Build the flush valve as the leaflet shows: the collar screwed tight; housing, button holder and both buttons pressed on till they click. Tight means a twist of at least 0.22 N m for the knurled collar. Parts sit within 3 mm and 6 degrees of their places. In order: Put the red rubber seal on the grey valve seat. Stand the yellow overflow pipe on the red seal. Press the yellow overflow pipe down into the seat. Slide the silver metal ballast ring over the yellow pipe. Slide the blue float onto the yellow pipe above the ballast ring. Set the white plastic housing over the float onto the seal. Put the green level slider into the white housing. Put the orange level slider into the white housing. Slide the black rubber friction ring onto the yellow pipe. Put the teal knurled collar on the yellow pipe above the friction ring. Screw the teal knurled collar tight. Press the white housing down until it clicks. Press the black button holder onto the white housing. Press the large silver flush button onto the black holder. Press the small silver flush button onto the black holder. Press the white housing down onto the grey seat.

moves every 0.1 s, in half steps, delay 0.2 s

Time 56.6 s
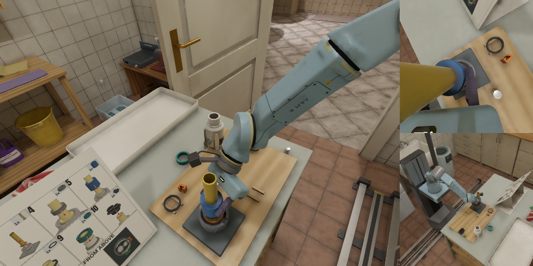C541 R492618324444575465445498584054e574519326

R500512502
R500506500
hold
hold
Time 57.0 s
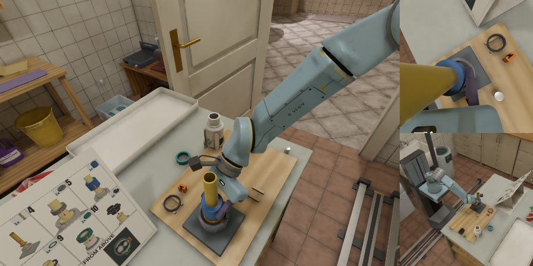C541 R492621324444575465445498584054e574522329

hold
R500500500500500500515
R500500500500500500514
hold
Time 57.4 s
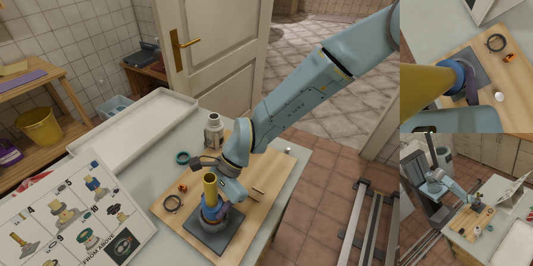C541 R492621324444575465445498584054e574522329

hold
hold
R500498502
R499498504
R500496506
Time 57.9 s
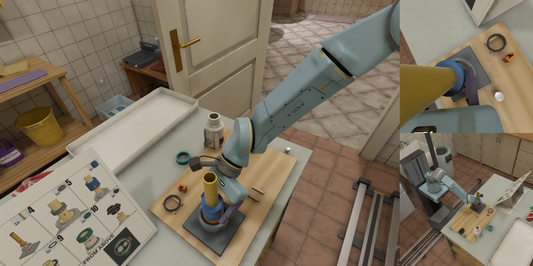C541 R492621324444575465445498584068e574522329

R504490509
R513480511e519488501
R525468516e528478497
R535456522
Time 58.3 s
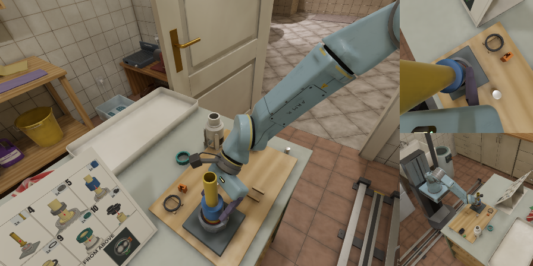C541 R493620326444575465445498584068e574522328

R530462519
R515480511
hold
hold
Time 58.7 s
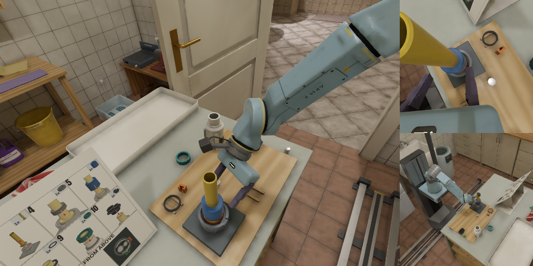C541 R498612329444575465445498584068e581516326

hold
R513484519500504498500
R526468537500512494500
R525468549503520487500
R512480555503526481500
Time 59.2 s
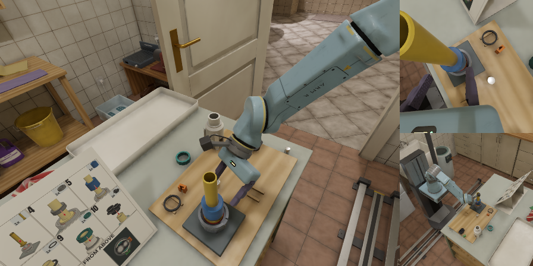C541 R500611331444575465446499584068e582515326

R507488558505530478500
R511490559505530480500
R511490559505530480500
R511488561505530478500
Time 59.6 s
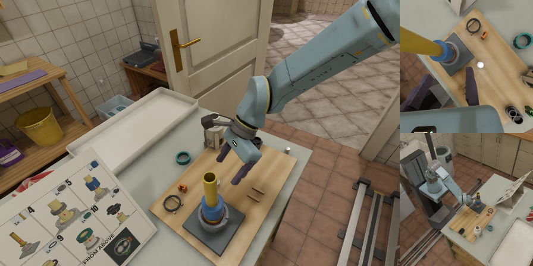C541 R503605343448583477463502593068e580510318

R511486559505530478500
R510486557503530481500
R511488559503532481500
R511490559505530480500
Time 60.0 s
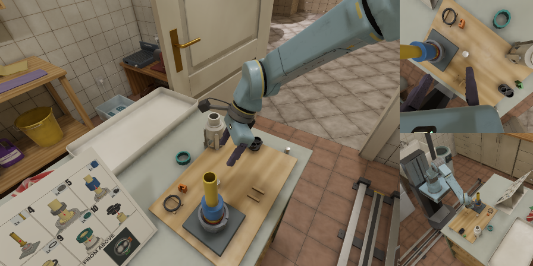C541 R506603356458590491485503599068e574509313

R511494559503530481500
R511502561501532481500
R507510560498532482500
R504514557496530483500
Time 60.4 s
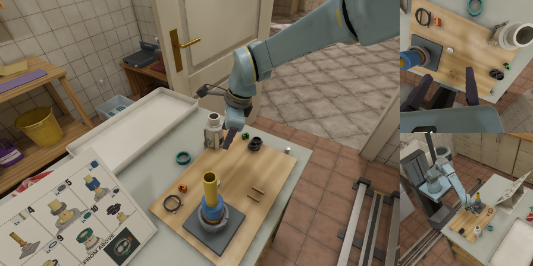C541 R508600369471596501509502600068e566512311

R505518559494532485500
R507518558494532485500
R508518556494530485500
R507520552497528486500
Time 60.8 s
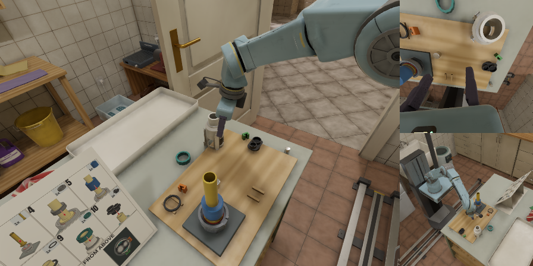C541 R510602380483599503530502596068e558523316

R504518547497526488500
R500514539496520491500
R501510529496514493500
R503508520499510494500
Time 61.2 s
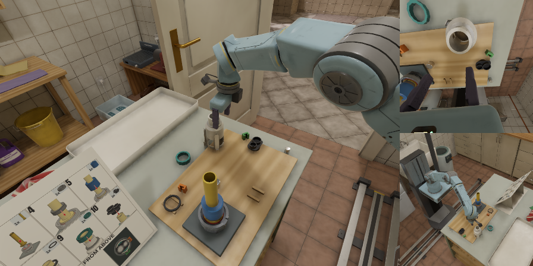C541 R511607393496600501553501585068e553536324

R501504510
R499502502500502500500
R500500500
hold
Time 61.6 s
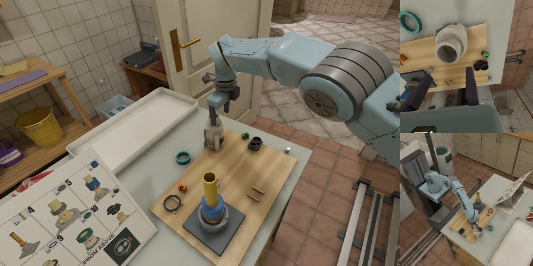C541 R511608398500600500560500580068e552544328

hold
R497504503500500500488
R491510504
R486516510
